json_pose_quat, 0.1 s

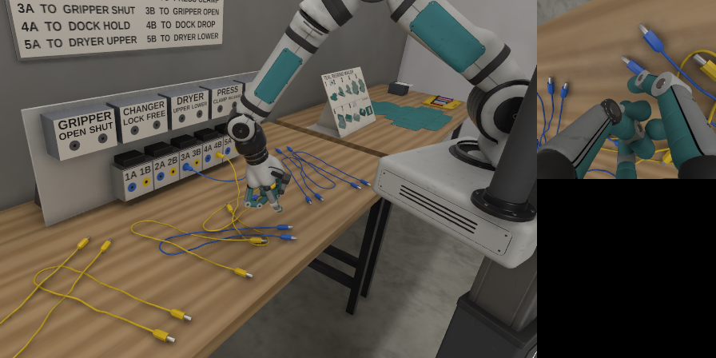R 428 236 83, -14 -41 -90, 76 54 -37, 32, tips 0 29 99, 15 -5 147, 16 22 108, -10 13 147, 14 5 118. Base. Camera -252 791 593, 71 -54 -45, -57 -82 9
{"arm": {"position": [0.428, 0.236, 0.083], "rotation": [0.026, 0.424, 0.877, -0.224], "gripper": 0.032, "thumb": [0.000, 0.029, 0.099], "index": [0.015, -0.005, 0.147], "middle": [0.016, 0.022, 0.108], "ring": [-0.010, 0.013, 0.147], "little": [0.014, 0.005, 0.118]}, "base": [0.000, 0.000, 0.000]}

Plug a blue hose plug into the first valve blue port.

{"arm": {"position": [0.429, 0.242, 0.078], "rotation": [0.024, 0.447, 0.864, -0.232], "gripper": 0.031, "thumb": [0.000, 0.028, 0.100], "index": [0.015, -0.005, 0.146], "little": [0.016, 0.005, 0.116]}}
